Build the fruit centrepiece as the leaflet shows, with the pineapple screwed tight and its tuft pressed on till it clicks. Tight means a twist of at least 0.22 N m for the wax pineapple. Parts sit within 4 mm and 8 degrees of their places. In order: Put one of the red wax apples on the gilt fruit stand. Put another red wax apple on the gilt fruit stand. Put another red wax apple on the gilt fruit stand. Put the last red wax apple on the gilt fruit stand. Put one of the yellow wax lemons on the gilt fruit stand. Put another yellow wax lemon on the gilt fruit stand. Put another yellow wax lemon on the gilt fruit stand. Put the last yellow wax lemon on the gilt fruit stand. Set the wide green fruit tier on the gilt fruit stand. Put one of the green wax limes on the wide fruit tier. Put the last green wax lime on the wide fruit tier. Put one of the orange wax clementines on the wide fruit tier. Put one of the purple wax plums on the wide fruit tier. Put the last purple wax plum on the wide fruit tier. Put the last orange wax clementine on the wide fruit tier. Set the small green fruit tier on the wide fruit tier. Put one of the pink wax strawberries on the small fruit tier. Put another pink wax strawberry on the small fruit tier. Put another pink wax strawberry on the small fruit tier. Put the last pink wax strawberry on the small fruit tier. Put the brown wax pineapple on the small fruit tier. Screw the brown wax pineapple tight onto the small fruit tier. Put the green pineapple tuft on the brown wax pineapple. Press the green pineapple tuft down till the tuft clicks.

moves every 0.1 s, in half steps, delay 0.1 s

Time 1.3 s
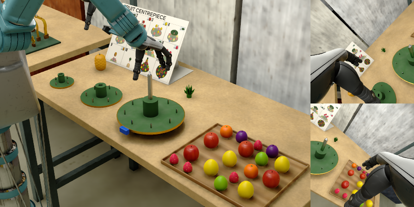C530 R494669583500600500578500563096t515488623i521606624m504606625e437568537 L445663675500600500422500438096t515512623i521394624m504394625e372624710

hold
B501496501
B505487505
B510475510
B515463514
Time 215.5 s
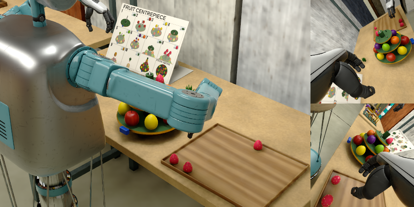C530 R522728583500600500453500588042t515518624i522575625m504576625e518655500 L441680702500600500402500519055t515488624i521419625m504418625e357668699

R508574444500478500500
R505582462498482500500
R501580482
R498570496
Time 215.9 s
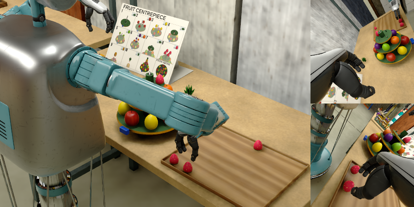C530 R523743572500600500441500581042t515518624i522575625m504576625e517656499 L441680702500600500402500519055t515488624i521419625m504418625e357668699

R498556502
R498544502
R498524500
hold
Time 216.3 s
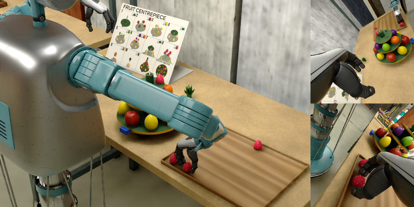C530 R523755572500600500441500580042t515518624i522575625m504576625e519662503 L441680702500600500402500519055t515488624i521419625m504418625e357668699

R500500500
hold
Rt500503500i500498500m500498500
Rt500505500i500496500m500496500
Rm500496500
Rt500504500i500496500m500496500
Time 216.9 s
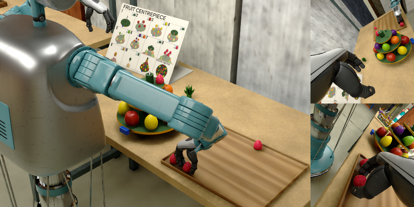C530 R523755572500600500441500580037t515521624i522573625m504573625e520662504 L441680702500600500402500519055t515488624i521419625m504418625e357668699

Rt500504500i500496500m500496500
Ri500496500m500496500
Rt500504500i500496500m500496500
Rt500499500i500496500m500499500
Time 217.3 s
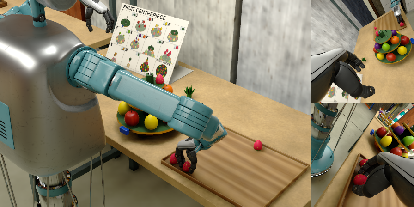C530 R523755572500600500441500580029t515525624i522569625m505569625e520662504 L441680702500600500402500519055t515488624i521419625m504418625e357668699

Rt499500500i500501500
Rt500506499i499498500m500499500
Rt501513497i499495499m500497499
hold
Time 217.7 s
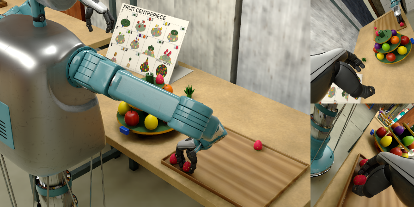C530 R523755572500600500441500580028t515525624i521568625m504569625e520662503 L441680702500600500402500519055t515488624i521419625m504418625e357668699

Ri500493498m500495498
R500498500
R500482498
R500464498m500495499
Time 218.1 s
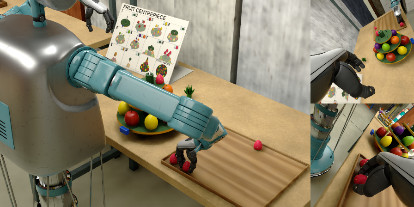C530 R523754572500600500441500580026t515527624i521567625m504568625e519662503 L441680702500600500402500519055t515488624i521419625m504418625e357668699

R500446502
R497434510
R492424521500504500500
R486420533500510500500
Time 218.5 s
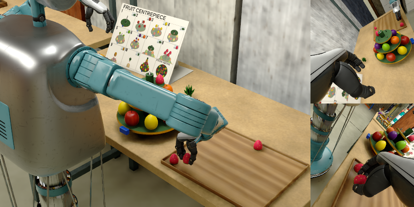C530 R522744573500600500441500580026t515527624i521567625m504568625e518658500 L441680702500600500402500519055t515488624i521419625m504418625e357668699

R480422549500512500500
R475428562500512502500
R475432568500514502500
R475434568502514500500e518500527
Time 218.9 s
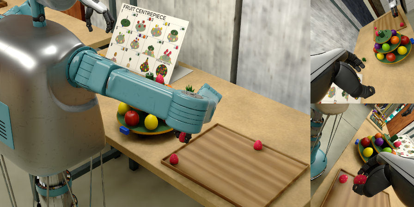C530 R519728582500600500447500585026t515527624i521567625m504568625e518655499 L440680702500600500402500519055t515488624i521419625m504418625e357668699

R475434568502514500500e522498534
R473434568500514500500
R467438566500514502500
R459442565502514502500
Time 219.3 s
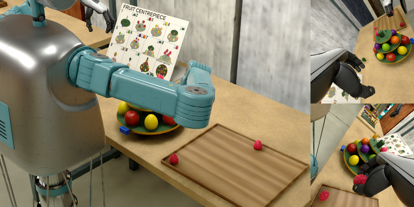C530 R513714597501600500456500590026t515527624i521567625m504568625e522655506 L440680702500600500402500519055t515488624i521419625m504418625e357668699

R449452564502514500500
R441458566500514500500
R435464565500514500500
R433468565502512500500t500512497i499493498m500495498
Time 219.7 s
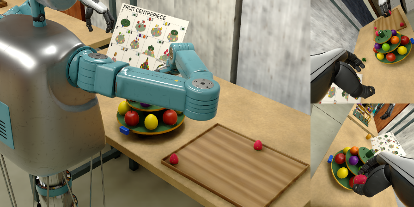C530 R502702613500600500466500594026t515527624i521566625m504568625e529656523 L441680702500600500402500519055t515488624i521419625m504418625e357668699

R433470565502512500500t500513497i499492498m500494498
R435474565500514502500t500511497i499493498m500495498e512492603 L500500500
R444480576500514502500t500511498
R454488585500514500500t501512497m501495498
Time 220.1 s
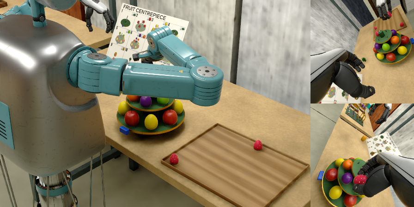C530 R490697625500600500474500597025t515527624i521566625m504568625e532656539 L441680702500600500402500519055t515488624i521419625m504418625e357668699

R465498588502514500500t500510498i500494499
R476510582502512500500t500512497
R485526565t500514496i500493498
R493540546t501515496i500491497m500494498
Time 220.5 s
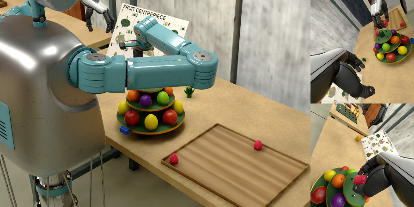C530 R482696643500600500484500599025t515527624i521566625m504568625e530656561 L441680702500600500402500519055t515488624i521419625m504418625e358668699

R498544522
R500536506i499492498
R500520498t501510498i499495499m500495499
R500508498500502500500
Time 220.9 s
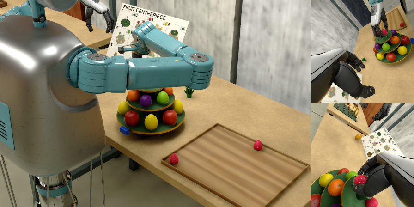C530 R481705649500600500484500599025t515527624i521566625m504568625e528662566 L441680702500600500402500519055t515488624i521419625m504418625e358668699

hold
hold
hold
R498504498
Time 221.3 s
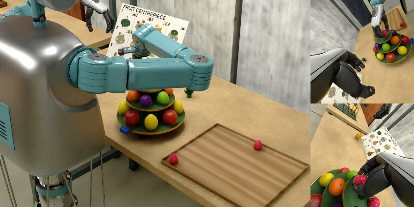C530 R481705649500600500485500599025t515527624i521566625m504568625e528662566 L441680702500600500402500519055t515488624i521419625m504418625e358668699

R498508498
R500510498
R502510500
R500512500
